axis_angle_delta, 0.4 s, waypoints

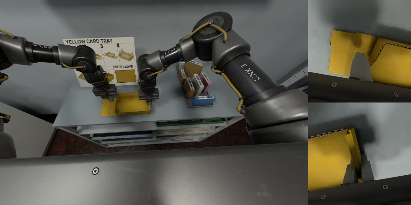R 467 9 17, 0 0 -100, 2 -100 0, 9. L 485 245 46, 0 0 -100, 2 -100 0, 0. Base. Head -3 58. Camera 117 -3 582, 53 -3 -85, -5 -100 0

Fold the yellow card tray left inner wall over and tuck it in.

right position: 0.0 0.0 -0.8; rotation: -0.54 0.81 0.22 0.3; gripper: 0.0
left position: -0.2 0.6 0.8; rotation: 0.21 0.94 0.26 0.2
base: 0.0 0.0 0.0
